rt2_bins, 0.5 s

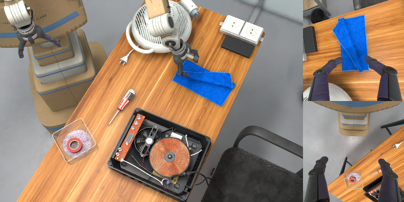R 284 5 261, 0 0 -100, 0 100 0, 126, tips 0 -74 146, 0 74 147. L 474 568 113, 17 33 -93, 60 -78 -17, 55, tips 0 37 146, 0 -35 147. Camera 1157 239 1488, -39 8 -92, 30 95 -4

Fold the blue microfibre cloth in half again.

0 128 128 128 128 128 128 0 128 128 128 128 128 128 159 184 156 119 88 125 36 128 145 128 128 110 128
